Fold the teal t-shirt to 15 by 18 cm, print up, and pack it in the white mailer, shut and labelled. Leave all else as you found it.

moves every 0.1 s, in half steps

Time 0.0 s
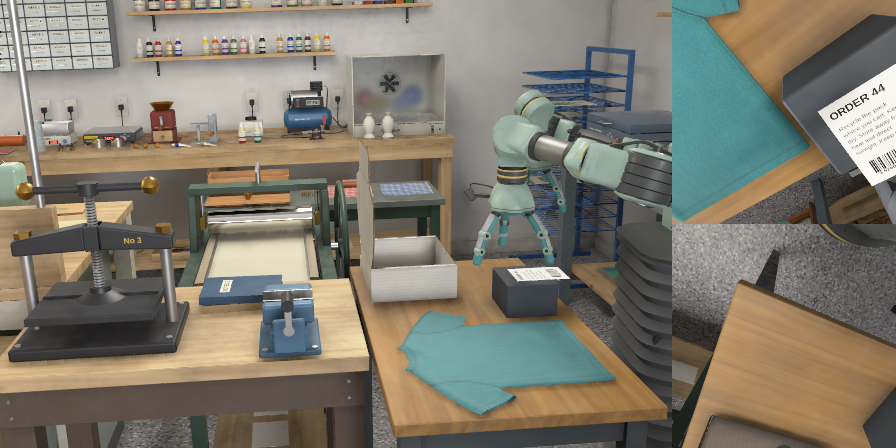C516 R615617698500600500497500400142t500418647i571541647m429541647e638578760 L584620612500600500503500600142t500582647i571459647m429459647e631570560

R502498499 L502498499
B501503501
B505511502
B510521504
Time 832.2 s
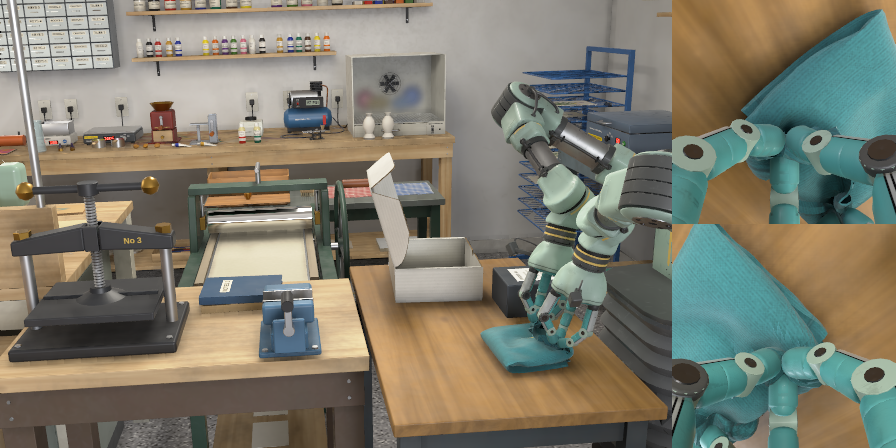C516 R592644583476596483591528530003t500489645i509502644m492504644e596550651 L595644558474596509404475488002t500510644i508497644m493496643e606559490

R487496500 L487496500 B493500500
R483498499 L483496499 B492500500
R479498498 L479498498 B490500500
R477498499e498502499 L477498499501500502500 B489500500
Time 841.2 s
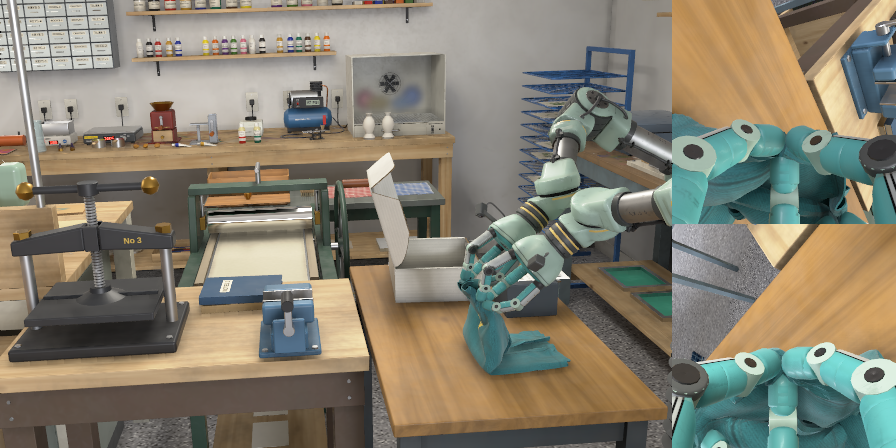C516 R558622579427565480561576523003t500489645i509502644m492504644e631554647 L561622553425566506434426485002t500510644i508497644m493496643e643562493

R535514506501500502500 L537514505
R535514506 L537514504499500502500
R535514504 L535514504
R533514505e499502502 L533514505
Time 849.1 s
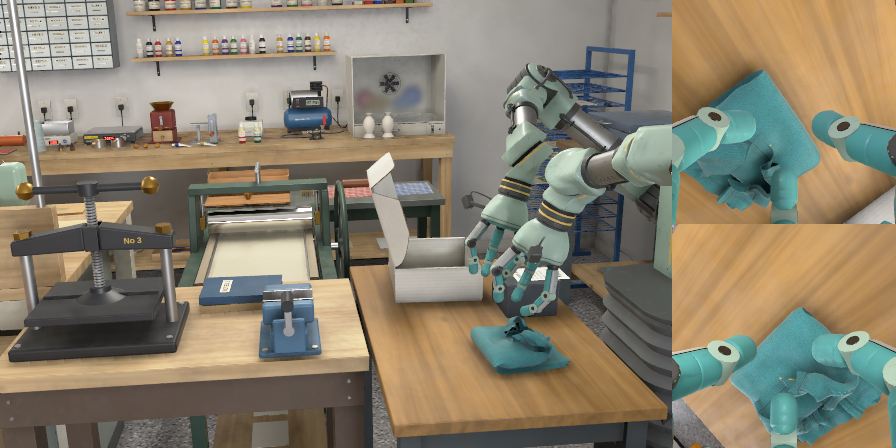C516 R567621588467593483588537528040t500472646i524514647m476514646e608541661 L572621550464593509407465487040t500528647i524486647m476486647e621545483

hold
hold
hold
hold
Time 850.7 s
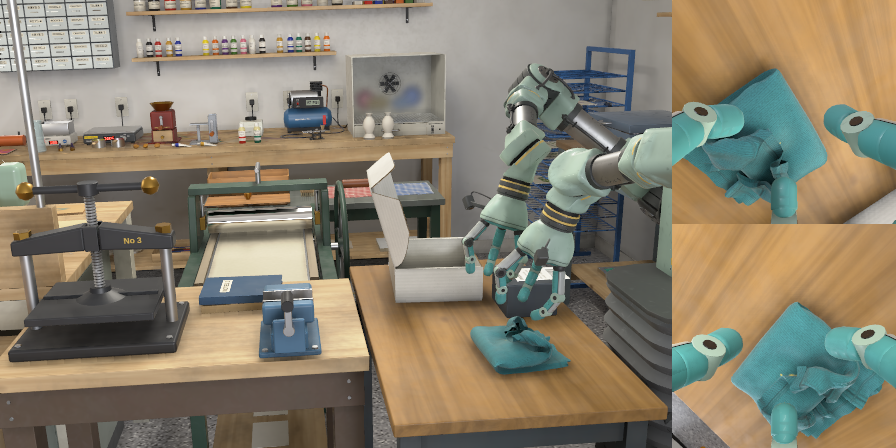C516 R568621587471595486592532522058t500463646i532518647m468519646e606541658 L575621548468594510406469484056t500536647i531482647m469482647e621547480

R501500489501526481500 L522506475506488484500
R500500487500528479500 L525506472507486483500
R500500485501532475500 L529508470507486481500
R499502484501534475500 L531508470507484481500
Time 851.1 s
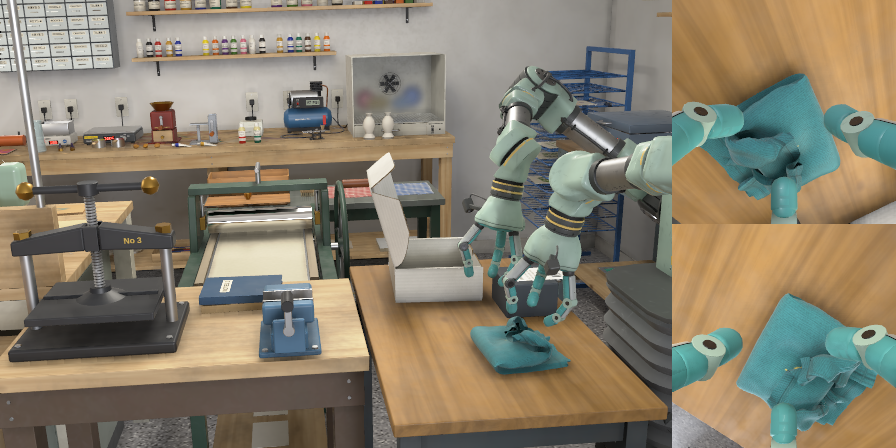C516 R568621585481598490598520506058t500463646i532518647m468518646e604543653 L579623544476596512405480475056t500536647i531482647m469482647e623549475

R499502484500534473500 L530508468507484481500
R498502486500534473500 L528508469509484481500
R498502486500534473500 L529508470509486481500
R498502486501534475500 L527508473507486481500
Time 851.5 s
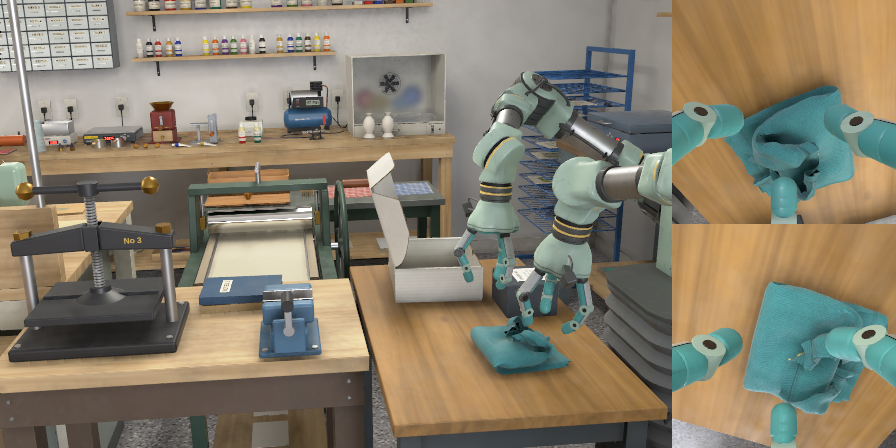C516 R567622582496600493599503486058t500463646i532518647m468518646e600545647 L584625538486598515406492466056t500536647i531482647m469482647e626553469

R500504485501532477500 L525506474507488481500
R500502485501530477500 L524506476506488484500
R500504485504530478500 L521504479506490486500
R500504485508530479500 L518504484505490488500
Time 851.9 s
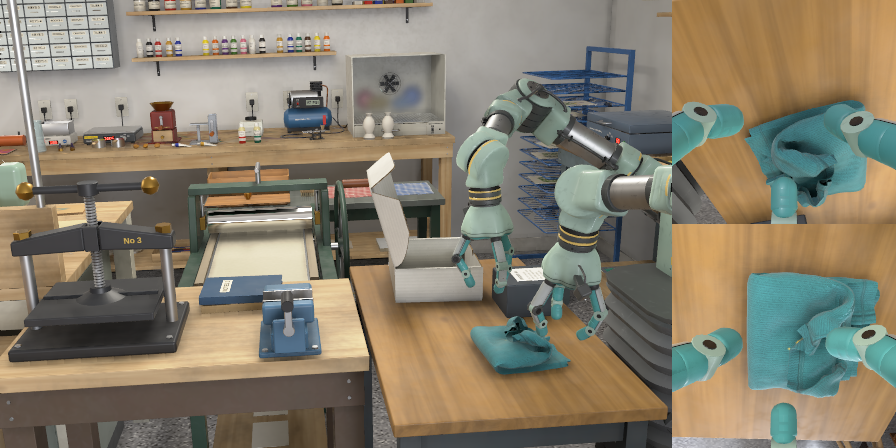C516 R567623579509599494594490467058t500463646i532518647m468518646e597548642 L588626534495598518409503459056t500536647i531482647m469482647e628556464

R502506485513528479500 L513502488503494491500
R501506483516530476500 L510500491
R501508481516530476500 L507500496501498496500
R501510481516532476500
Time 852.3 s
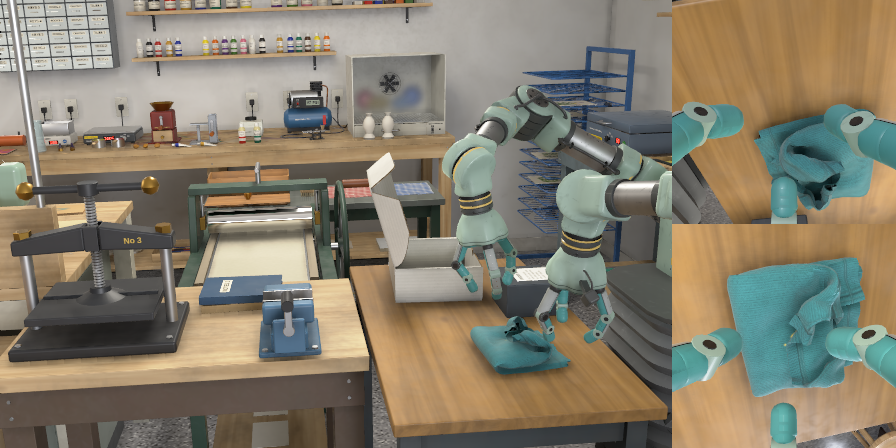C516 R567624576522598500584481450058t500463646i532519647m468518646e595551633 L590627532498598520410507456056t500536647i531482647m469482647e630557462

R502510480516532476500
R502510480516532476500
R504512480514530477500
R504512480514528477500e481552451 L501496502
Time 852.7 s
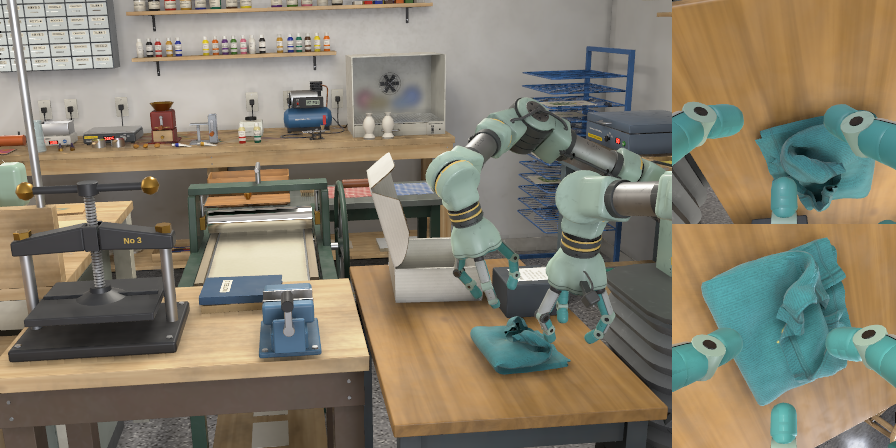C516 R568626572536593504570476433058t500463646i532519647m468518646e592557623 L590627532499598520411508456056t500536647i531482647m469482647e629557462

R504514484513526479500
R504514486511524482500
R505516488510520484500
R505516490509518487500e487544471
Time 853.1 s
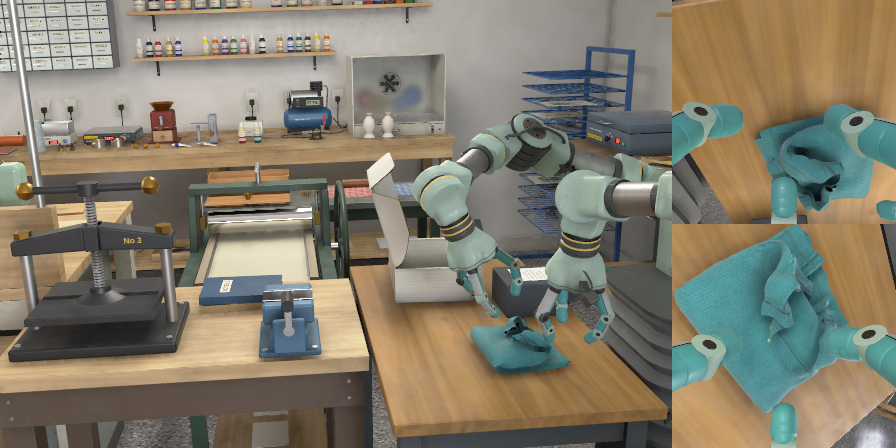C516 R568629569547588505556474421058t500463646i532519647m468518646e590564617 L590627532499598520411508456056t500536647i531482647m469482647e629557463

R506516492507512489500e490542480
R505516496504510493500e489538491
R504520501
R505526503
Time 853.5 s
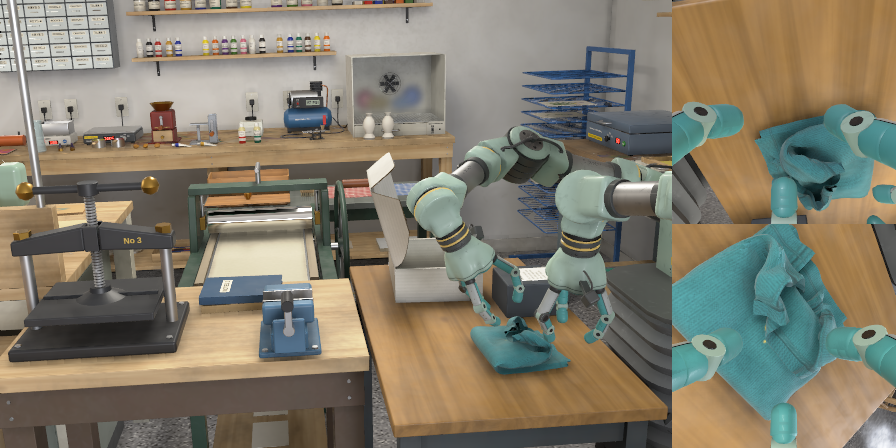C516 R569632568552585504549474417058t500463646i532519647m468518646e588569615 L590627532499598520411508456056t500536647i531482647m469482647e629557463

R507532504
R507536502
R507536502
R505534503
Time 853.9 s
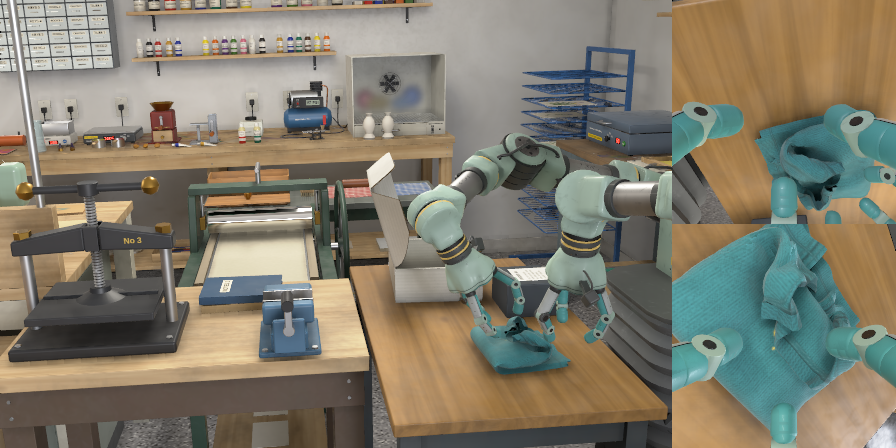C516 R569638568552585504549474417058t500463646i532519647m468518646e587573616 L590627532499598520411508456056t500536647i531482647m469482647e629557463

R505528503
R505520503
R505510503
hold
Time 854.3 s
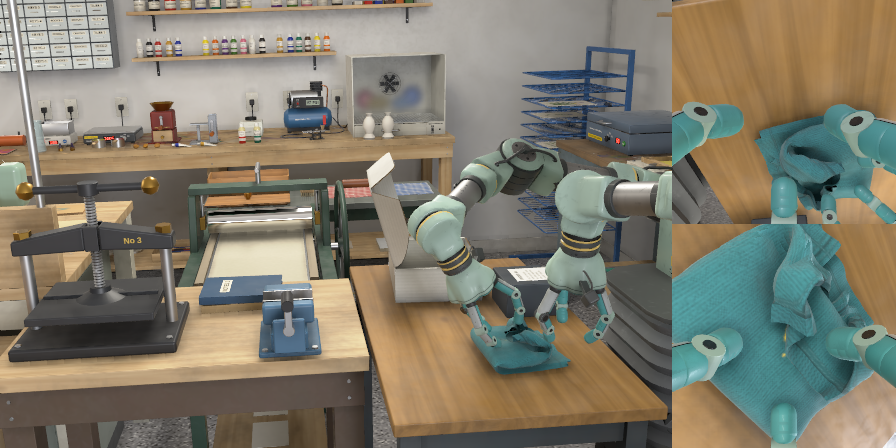C516 R570643568552585504549474417058t500463646i532519647m468518646e586575616 L590627532499598520411508456056t500536647i531482647m469482647e629557462

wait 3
R503498503 L503498503
R504498505
hold
hold
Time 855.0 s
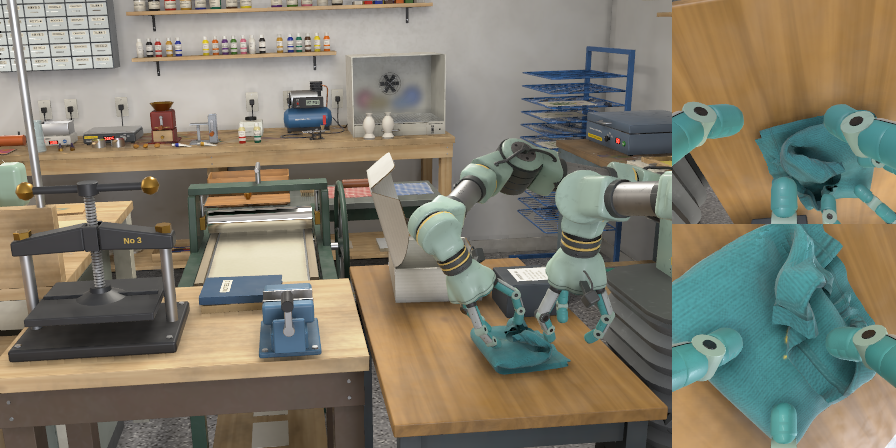C516 R570643568552585504549474417058t500463646i532519647m468518646e586575617 L590627532499598520411508456056t500536647i531482647m469482647e629557463

L501496504
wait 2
R507498502
R511500503
R518502503
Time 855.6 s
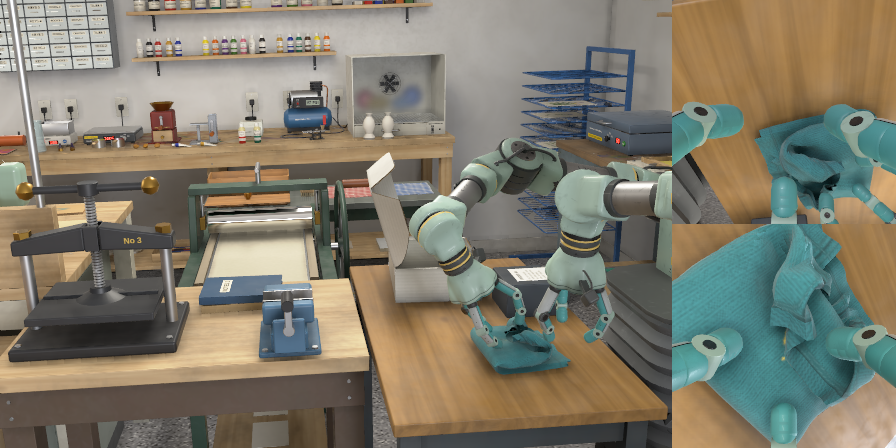C516 R571643568552585504549474417058t500463646i532519647m468518646e586575617 L590627532499598520411508456056t500536647i531482647m469482647e629557463

R522504504
R524502503
R526502505
R526500505
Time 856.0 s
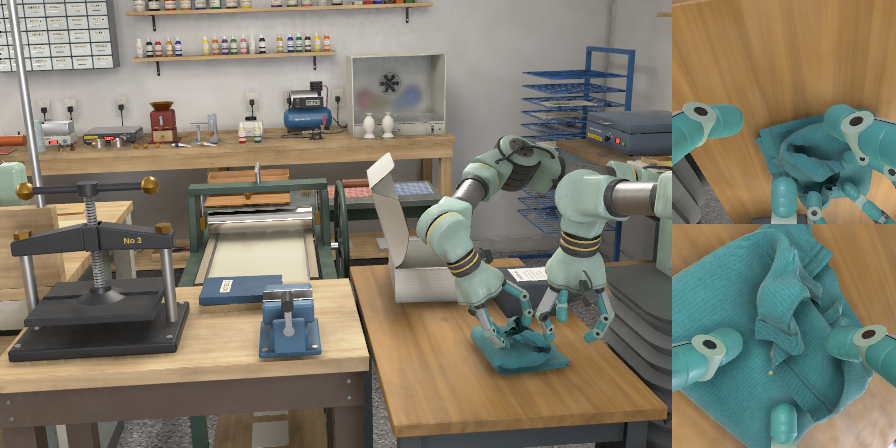C516 R574644569552585504549474417058t500463646i532519647m468518646e586574620 L590627532499598520411508456056t500536647i531482647m469482647e629557463

R526500505
R524498503
R524498503
R524498503
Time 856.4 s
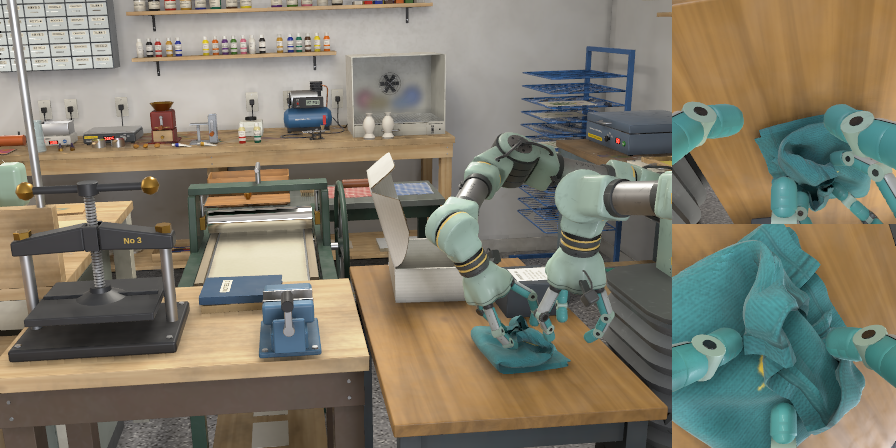C516 R578644569552585504549474417058t500463646i532519647m468518646e586573622 L590627532499598520411508456056t500536647i531482647m469482647e629557463

R526498505
R526498505
R526498505
R526498503
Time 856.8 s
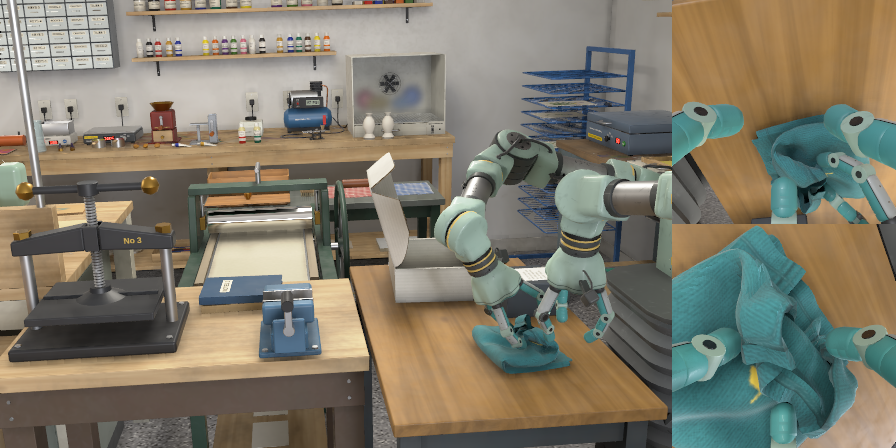C516 R582644569552585504549474417058t500463646i532519647m468518646e586572625 L590627532499598520411508456056t500536647i531482647m469482647e629557463

R528498502
R526498503
R526498505
R526498505
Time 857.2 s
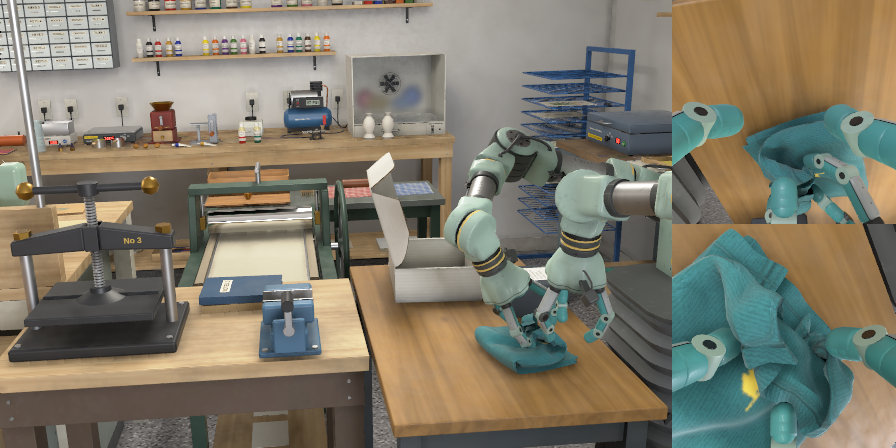C516 R586644570552585504549474417058t500463646i532519647m468518646e586571627 L590627532499598520411508456056t500536647i531482647m469482647e629557463

R528498504
R528498504
R530496503
R528496504
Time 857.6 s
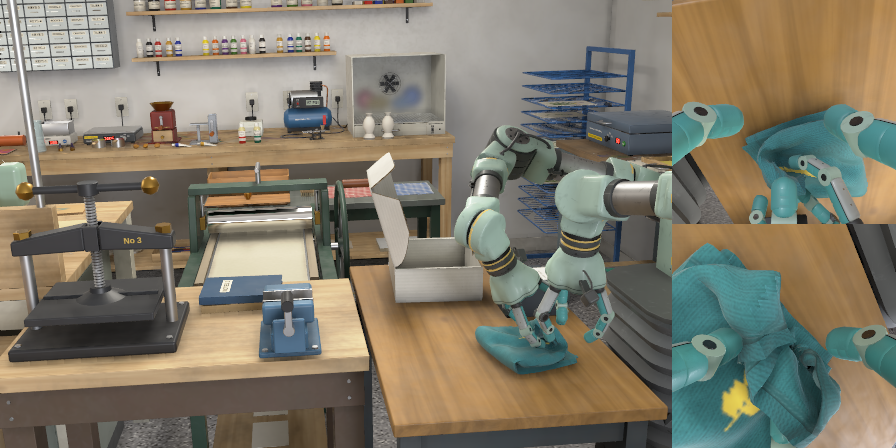C516 R591644570552585504549474417058t500463646i532519647m468518646e586570629 L590627532499598520411508456056t500536647i531482647m469482647e629557463

R526496505
R520498504
R516498504
hold
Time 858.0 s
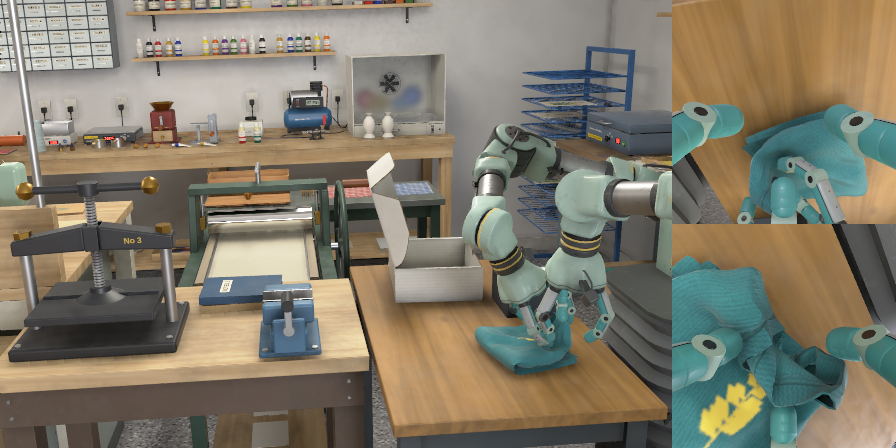C516 R594644570552585504549474417058t500463646i532519647m468518646e586570630 L590627532499598520411508456056t500536647i531482647m469482647e629557463

hold
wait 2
R503494503496500501500
R504492505490502501500
R504488507481506499500
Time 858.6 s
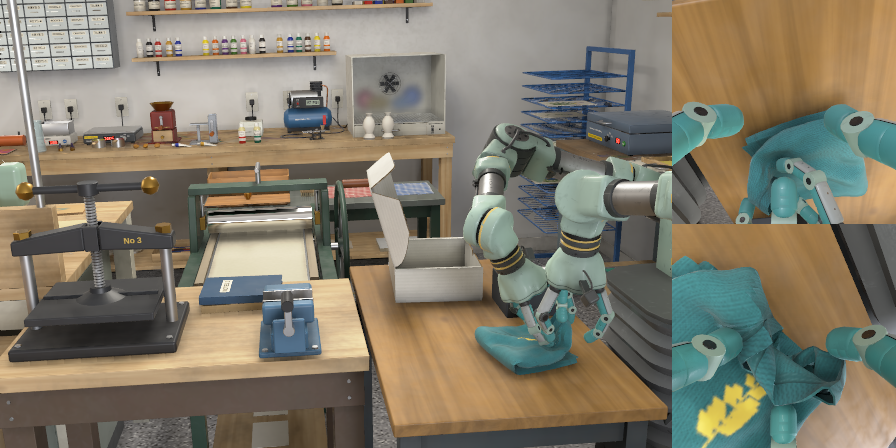C516 R594644570552586502549472418058t500463646i532519647m468518646e586569632 L590627532499598520411508456056t500536647i531482647m469482647e629557463

R503486510476508497500 L503498503
R505484511472508496500
R506484513470508497500
R507486510472508498500
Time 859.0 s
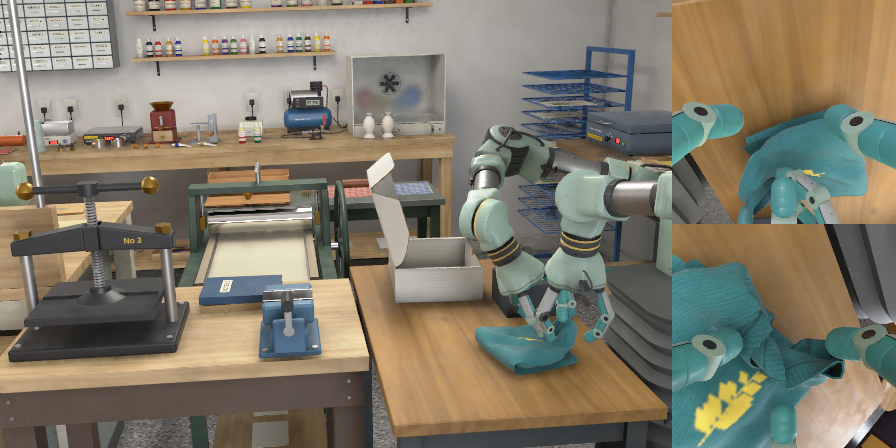C516 R595642571553584487545459421058t500463646i532519647m468518646e586572643 L590627532499598520411508456056t500536647i531482647m469482647e629557463

R507488510479506498500
R509492508487504498500
R511494507491502498500
R516496506
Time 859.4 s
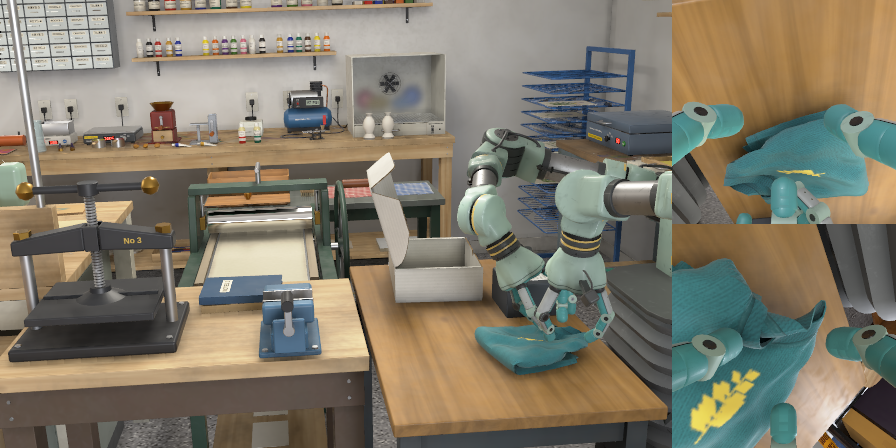C516 R596640572554581477542450424058t500463646i532519647m468518646e587574651 L590627532499598520411508456056t500536647i531482647m469482647e629557463

R520496504
R522498504498500501500
R522498504
R522498504498502499500
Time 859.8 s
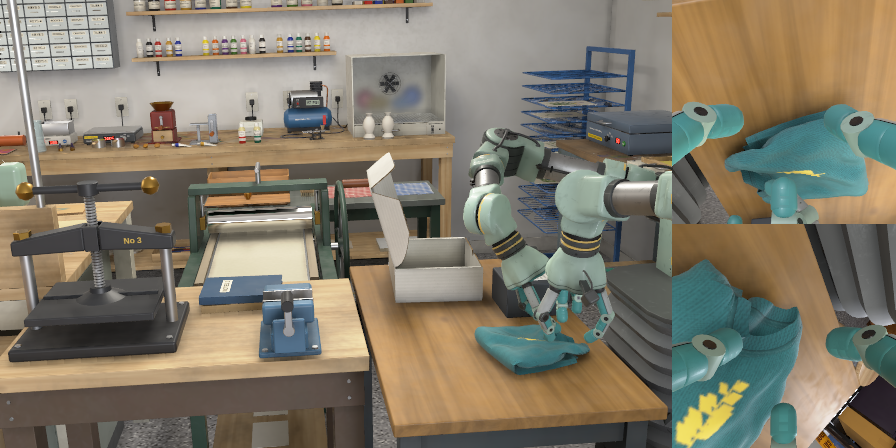C516 R599640573554581476542449425058t500463646i532519647m468518646e587574653 L590627532499598520411508456056t500536647i531482647m469482647e629557463

R521498502498502499500
R523498501500500500500
R523498499502498501500
R523500499506498500500
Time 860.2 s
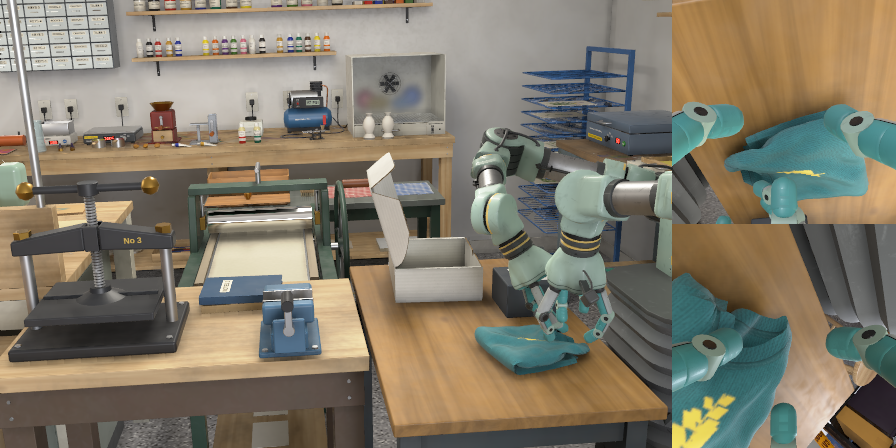C516 R602640573554581475542449425058t500463646i532519647m468518646e587574654 L590627532499598520411508456056t500536647i531482647m469482647e629557463

R522502497506498500500
R520504498509498502500
R520504498509498502500
R521504500509498502500
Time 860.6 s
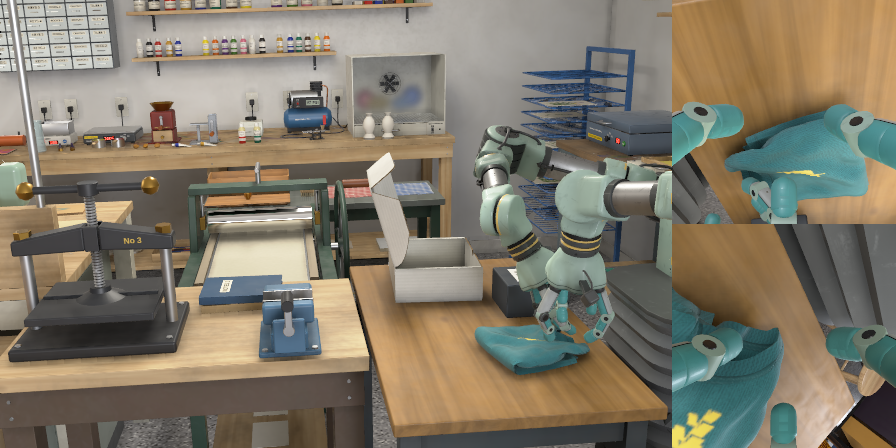C516 R606641573554582480543453423058t500463646i532519647m468518646e587573651 L590627532499598520411508456056t500536647i531482647m469482647e629557463

R519504501507498502500
R515502500507498502500
hold
R506498500
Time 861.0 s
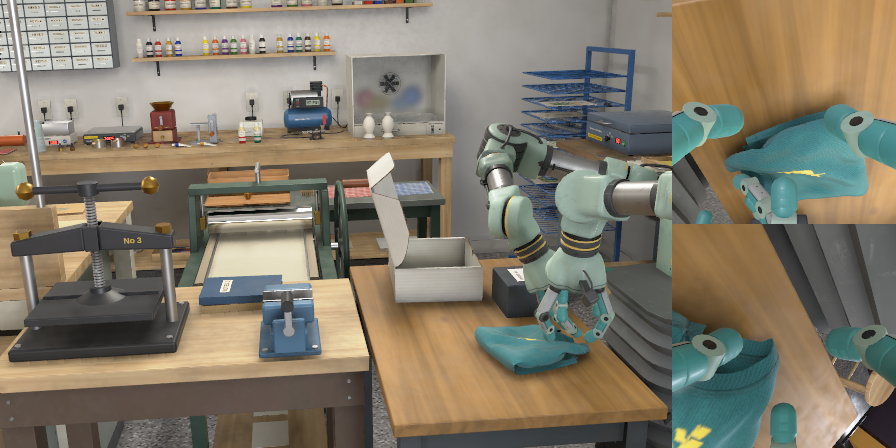C516 R608642573553583484544457421058t500463646i532519647m468518646e587571648 L590627532499598520411508456056t500536647i531482647m469482647e629557463

hold
hold
hold
R502494501
R502490501501500502500
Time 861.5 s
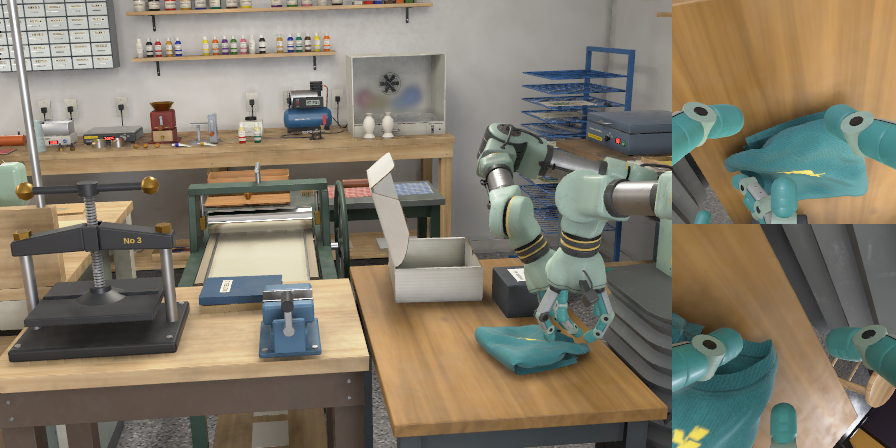C516 R608642572553583484544457421058t500463646i532519647m468518646e587571648 L590627532499598520411508456056t500536647i531482647m469482647e629557463

R505482503501500504500
R506476505502500506500
R506470505502500506500
R506468505500500508500
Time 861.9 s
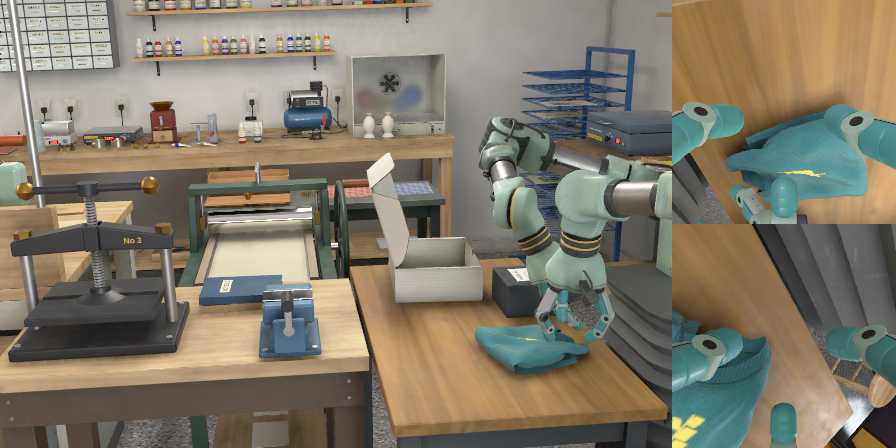C516 R609638573550585485545459421058t500463646i532519647m468518646e588568649 L590627532499598520411508456056t500536647i531482647m469482647e629557463

R506468505500498508500
R504470505501498510500i499499500m501500500
R502474506501496510500t500504499i494497498m505497499
R498478509499492511500t500500501i499500500m501500500
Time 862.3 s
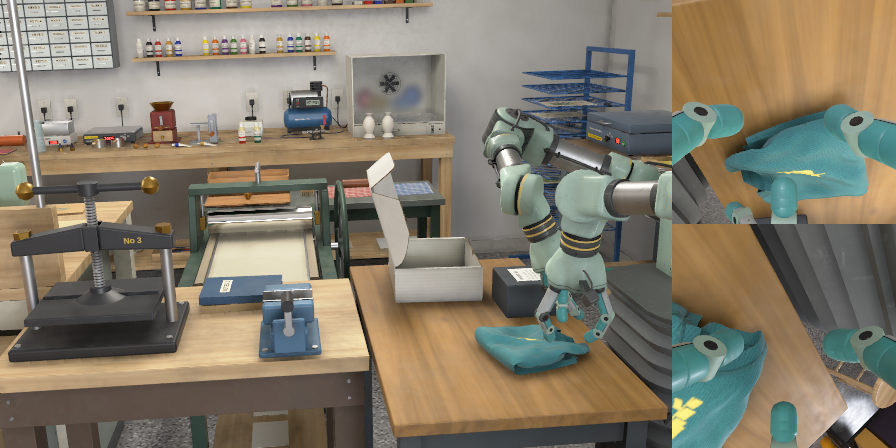C516 R609633574545588486549462421052t500465646i529517646m470517646e590563649 L590627532499598520411508456056t500536647i531482647m469482647e629557463

R493480512497488511500t500500501
R489480518496484514500
R485480521495480518500
R483480526494476521500t500500499
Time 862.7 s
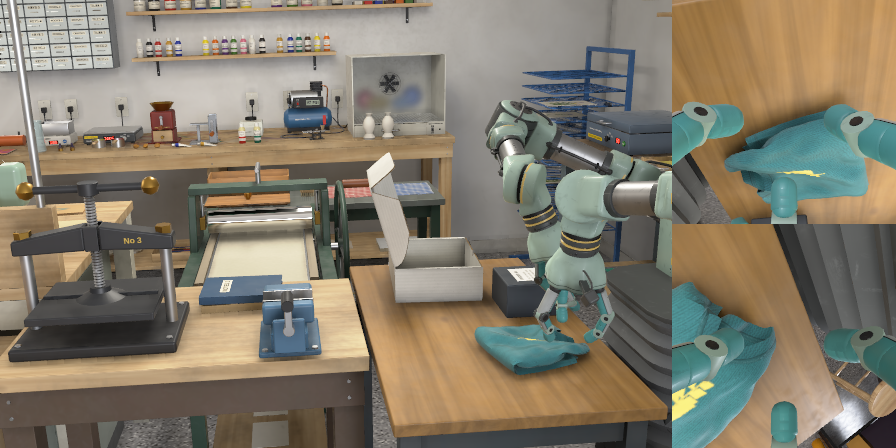C516 R606630576539591488560465428055t500464647i531518647m469518646e592559651 L590627532499598520411508456056t500536647i531482647m469482647e629557463

R480480529494474523500
R476480530495474525500
R472482533493474525500
R472482533493472525500
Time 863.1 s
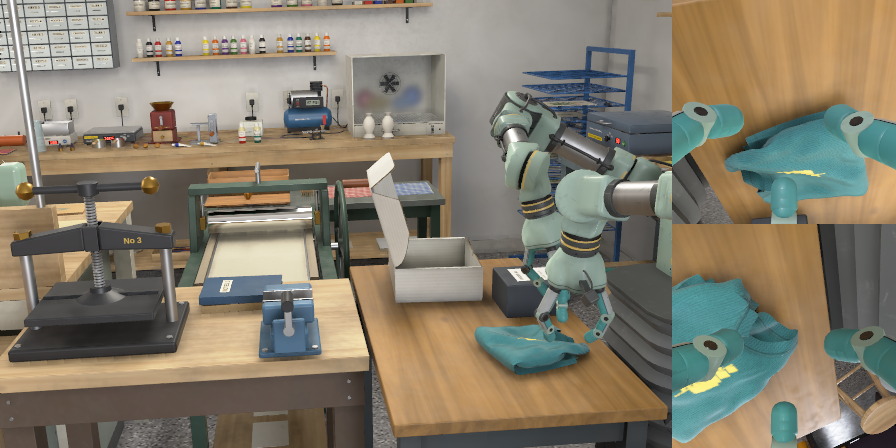C516 R601628581528596489575472440055t500464646i531518647m469518646e596555655 L590627532499598520411508456056t500536647i531482647m469482647e629557463

R471484536493472525500
R471484534494472527500
R471484534493474525500
R474484531493474525500
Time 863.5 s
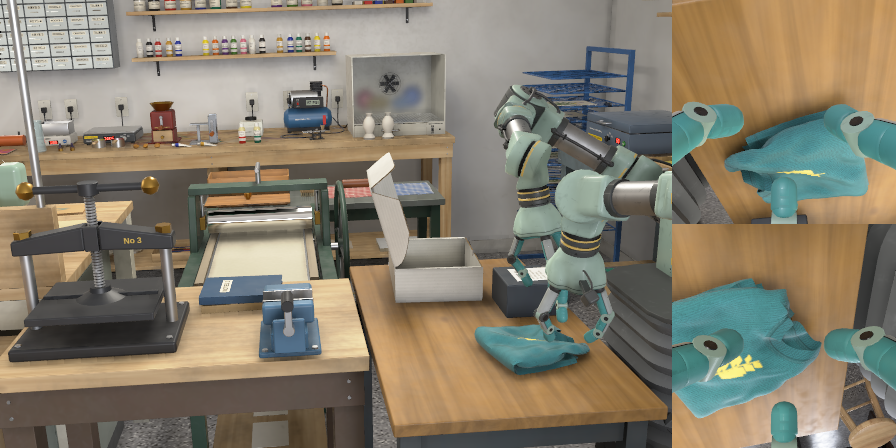C516 R595625587515598488587481454055t500464646i531518647m469518646e599552661 L590627532499598520411508456056t500536647i531482647m469482647e629557463

R476486530494476523500
R479490527496478520500
R480490525497482518500
R483492520496484514500
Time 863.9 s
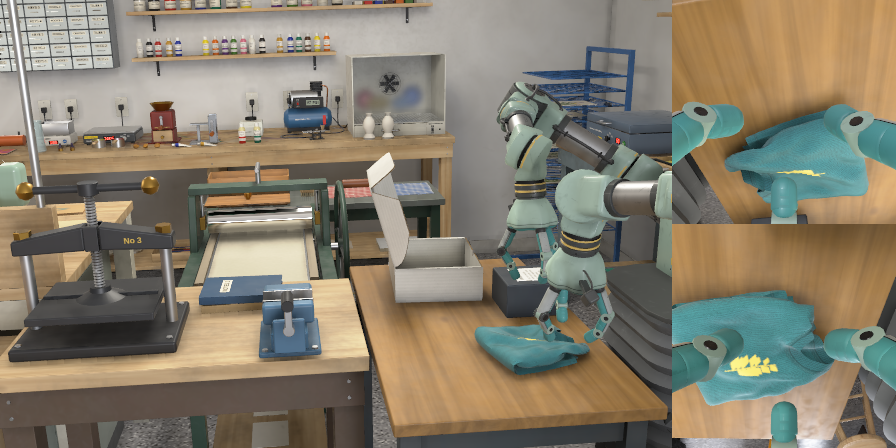C516 R591624591505599486594491466055t500464646i531518647m469518646e602551666 L590627532499598520411508456056t500536647i531482647m469482647e629557463

R488494514497488511500
R493496511498492507500
hold
hold
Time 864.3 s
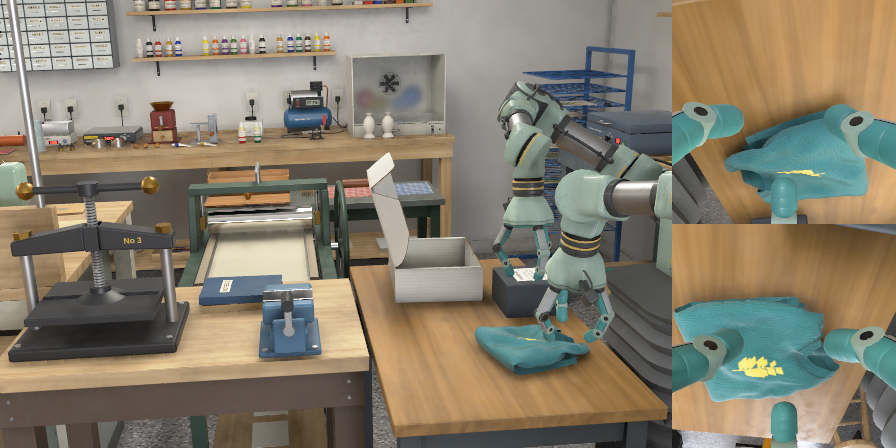C516 R589623593502599485595494471055t500464646i531518647m469518646e604551669 L590627532499598520411508456056t500536647i531482647m469482647e629557463

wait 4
R502498499
hold
hold
R498500499501498502500 L501500504498496501500
R493502498501496502500 L498502509498490501500
R486508496502492501500 L496504516496482499500
R479514494504490501500 L494508523493476498500
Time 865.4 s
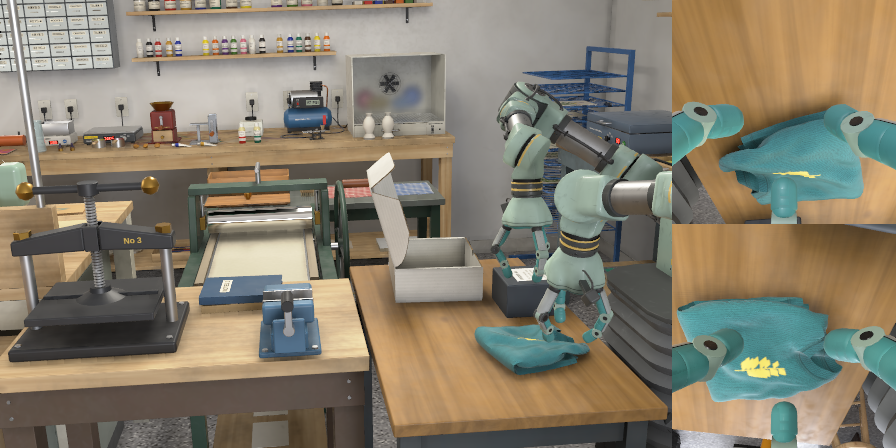C516 R588624592501599486596495473055t500464646i531518647m469518646e603552668 L590627533498598519413508452056t500536647i531482647m469482647e628557464

R470520490504486501500 L492510530493470496500e469484543
R465522490504486501500 L490514535491464497500
R463524488505484503500 L486516538491462497500
R465526488505484503500 L487518539491462497500
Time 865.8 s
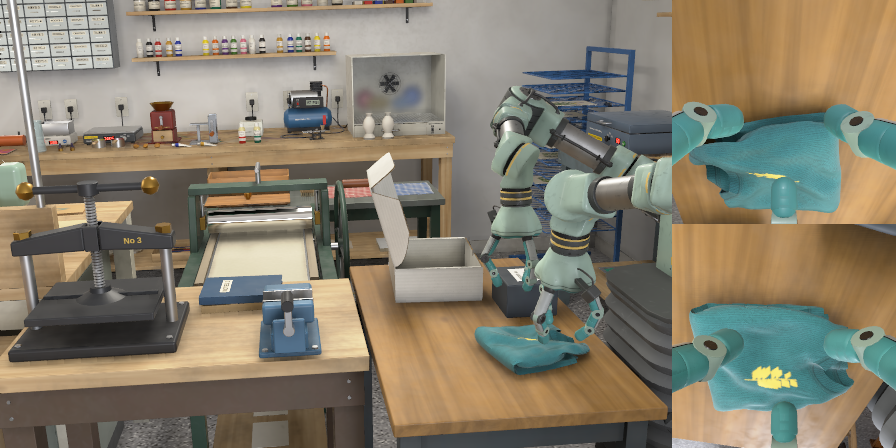C516 R582628590502599489598496481055t500464646i531518647m469518646e599554663 L587630539497599513424507435056t500536647i531482647m469482647e623554471

R467528487505484503500 L489518539493464496500
R469528488504486501500 L490518535493468496500
R474528489502490501500 L490518530495476497500
R483528491502492501500 L491520526496482499500
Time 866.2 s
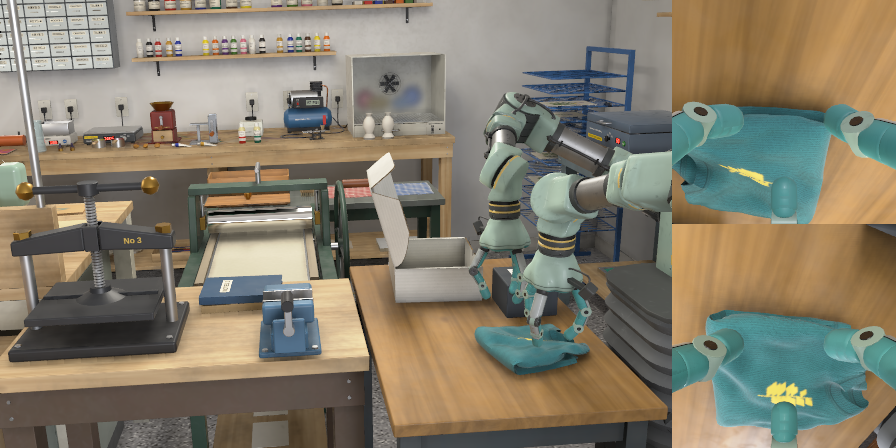C516 R576633588502600492599497489055t500464646i531518647m469518646e596556658 L585634544498600508438505421056t500536647i531482647m469482647e617553480

R489526493e488512483 L491522519
R496526495 L493524517
R498528494 L495526512
R499530496 L495528512
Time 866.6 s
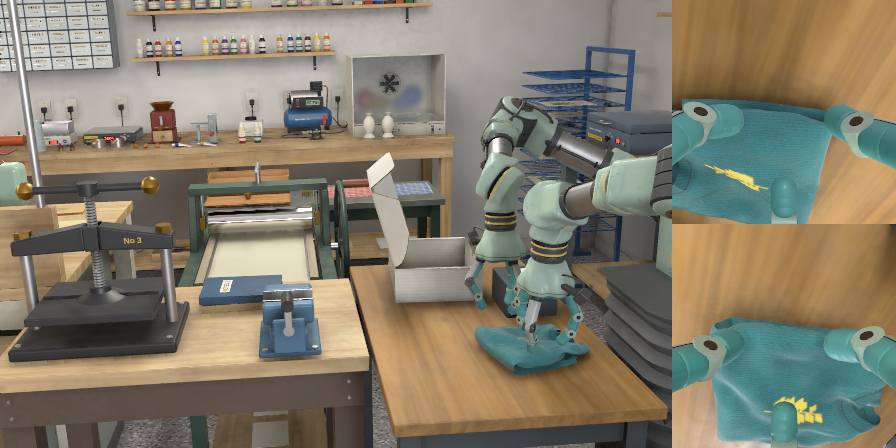C516 R574638587502600492600497491055t500464646i531518647m469518646e594558656 L583638547497600507442504419056t500536647i531482647m469482647e613555483

R499528496 L495528510
R499526498 L496528507
R499520498 L497520505
R501514498 L499514504
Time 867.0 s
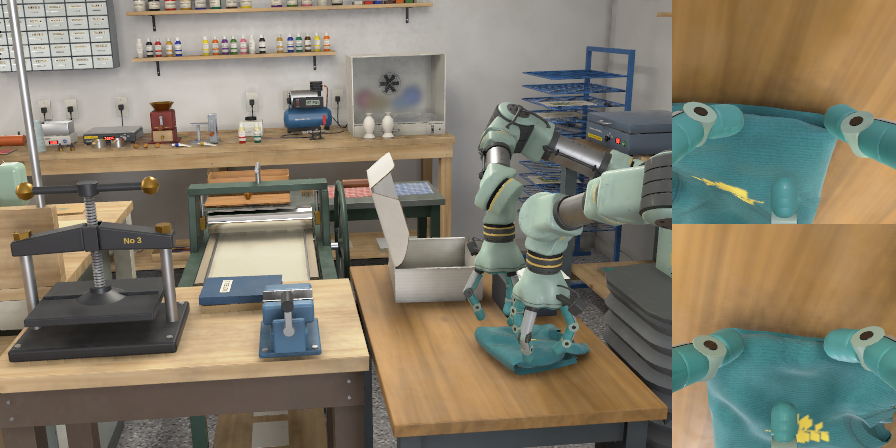C516 R574643586502600492600497491055t500464646i531518647m469518646e592561655 L582643549497600507442504419056t500536647i531482647m469482647e610558485

hold
L502502501
hold
hold
hold
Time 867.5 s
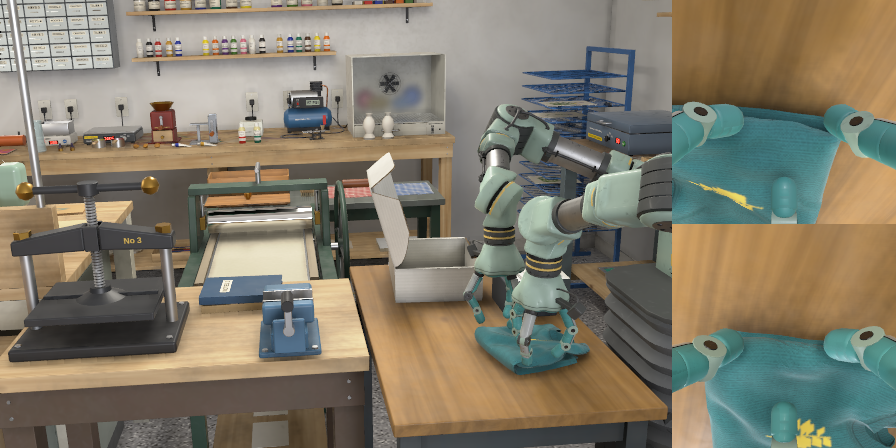C516 R574644586502600492600497491055t500464646i531518647m469518646e592562654 L582644549497600507442504419056t500536647i531482647m469482647e610559485

hold
L502498499
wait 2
R502502501 L502500499
R502506501 L502504499
R502512501 L502512499
R502516501 L502518499
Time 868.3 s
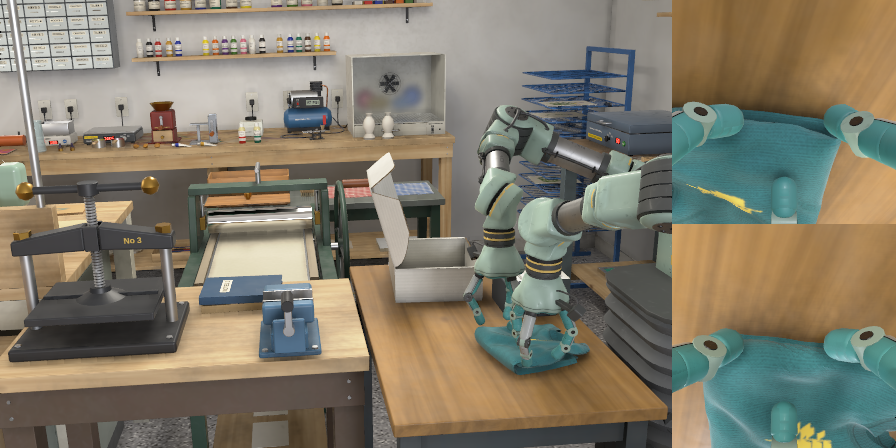C516 R574645586502600492600497491055t500464646i531518647m469518646e592563654 L582645549497600507442504419056t500536647i531482647m469482647e610560485

R502520501 L502520501
R502520501 L502520501501500498500
R502518499 L502516501
R502512499 L502512499
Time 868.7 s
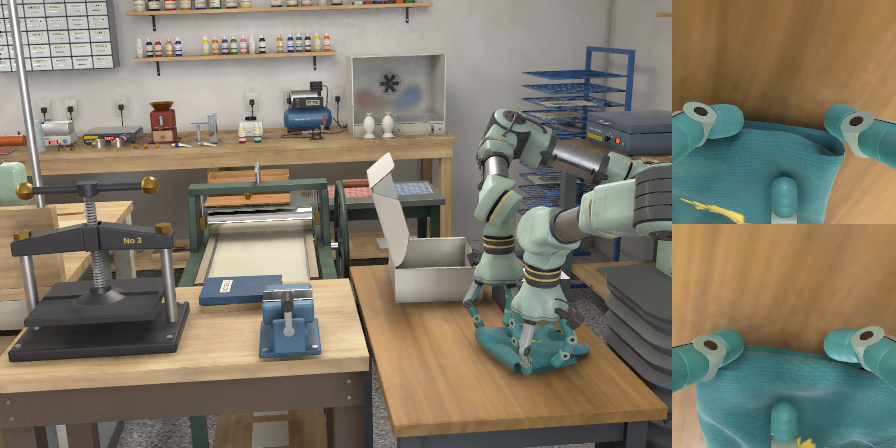C516 R574649586502600492600497491055t500464646i531518647m469518646e591565654 L582649549498600508442505419056t500536647i531482647m469482647e608562485

R502506499 L502506499
R502500501500502500500
hold
R502498501
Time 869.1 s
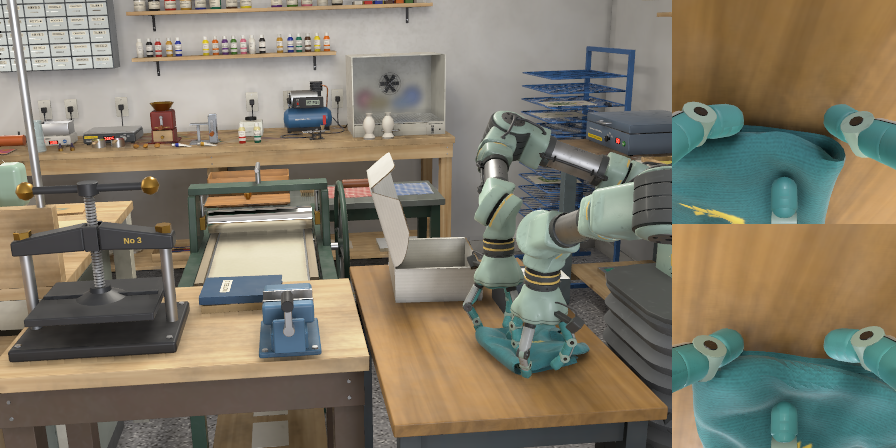C516 R574650586502600492599497490055t500464646i531518647m469518646e590566654 L582650549498600508442505419056t500536647i531482647m469482647e608563485

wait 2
R502498499
R502500499 L502500501
R502504499 L502502501
R502506499 L502504501
R502508499 Lm500499499
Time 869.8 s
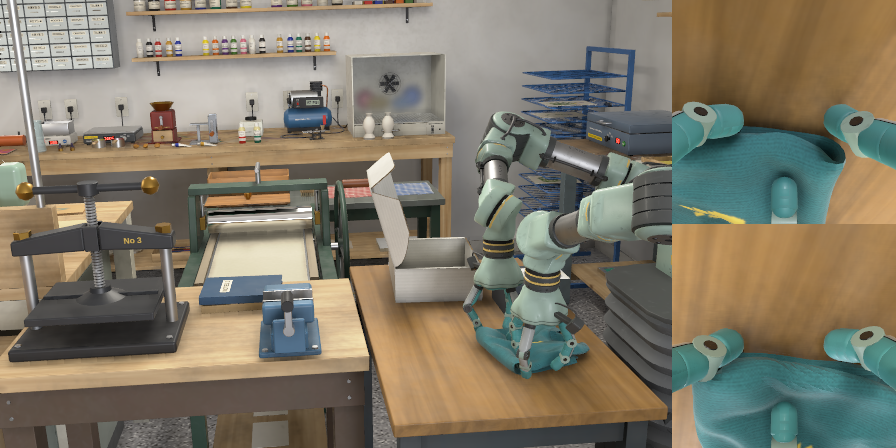C516 R574651586502600492599497490055t500464646i531518647m469518646e590566654 L582651549498600508442505419056t500536647i531482647m469482647e608563485

R504506499
R504506499 L502502499
R504506499 L502502501
R504506499t500502501i499499500m501499501 Lt500498500i498501500m502501501
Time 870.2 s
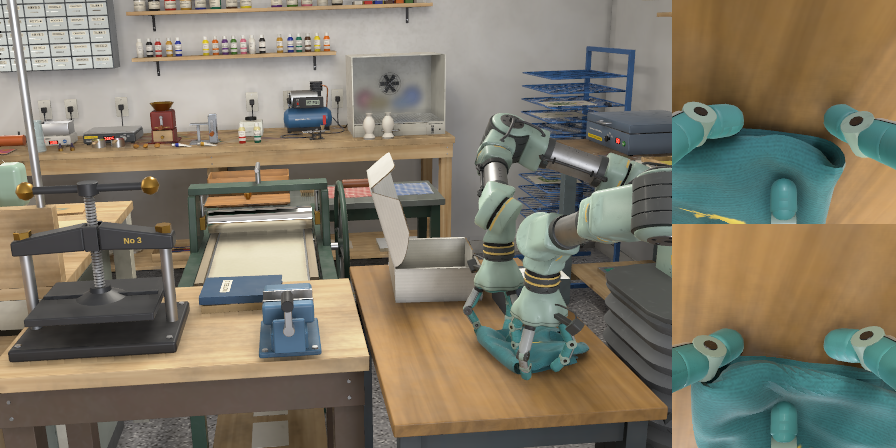C516 R574652586502600492599497490055t500464646i531518647m470518646e590567654 L582651549498600508442505419056t500536647i531482647m469482646e608563485

R503504497t500505499i493495498m506496499 L501502504t500495498i494504498m505503499
Rt500502500i497498500m502499501 Lt500497500i497502500m501501501
R503504497t500505499i494497499m505497499 L499502504t500496499i496503499m504502499
Rt500513497i486492495m515491495 Lt500490497i488507496m513508496
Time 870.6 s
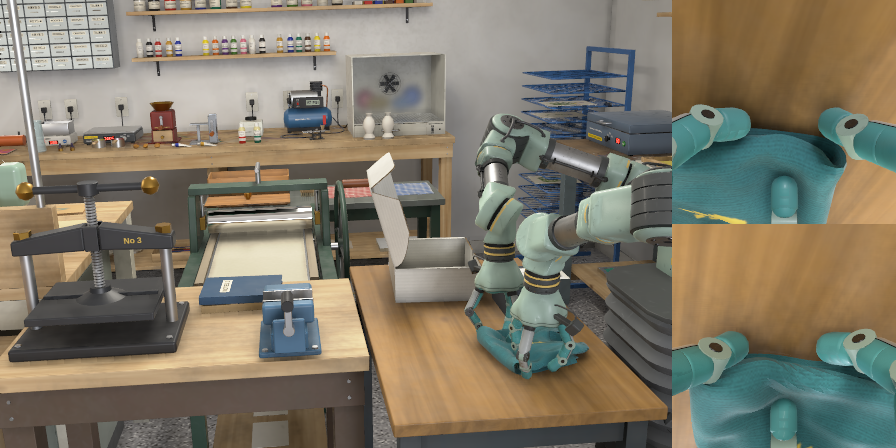C516 R574652585502600492599497490047t500468646i526515646m472516646e590567653 L582651549498600508442506419048t500532646i527484646m471483646e607564486

R504504499t500522492i474485487m527485488 L501500504t500498501i499501501m503501501
R502504499t500523490i473484484m529483484 L501500504t500498500i497502500m503502500
R503502497t500514494i484490491m519489490 Lt500491498i488507496m512507496
R503502497t500507499i493496498m510495497 L501500504t500500501i501499501m500500501
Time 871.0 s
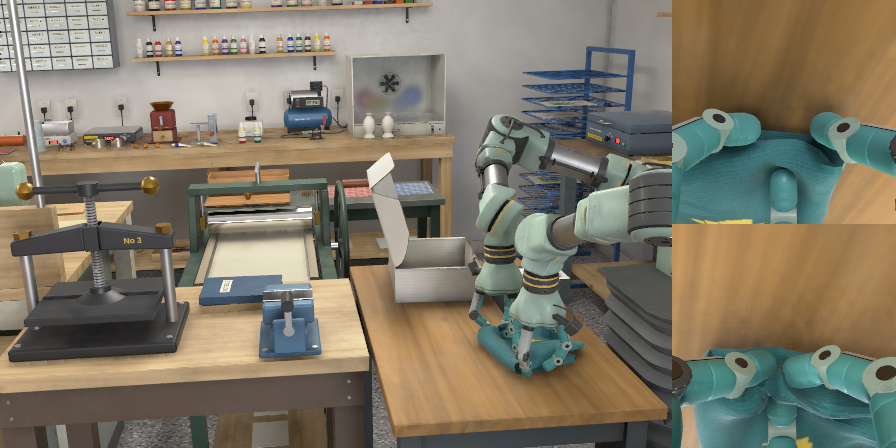C516 R574653585502600492599497490006t500486640i507503638m490505639e589568653 L581652550498600508442506419032t500524645i519489644m479487644e607564486

Rt500502501i498499501m505498500 L501500504t500496500i495503499m506503499
R503502497t500496503i506504505m497503504 L501500504t500502502i505497503m497498503
R503504497t500491504i511508507m490507506 L499502504t500497499i497502499m502502500
Rt500494503m490507506 Lt500491497i489506495m510506496
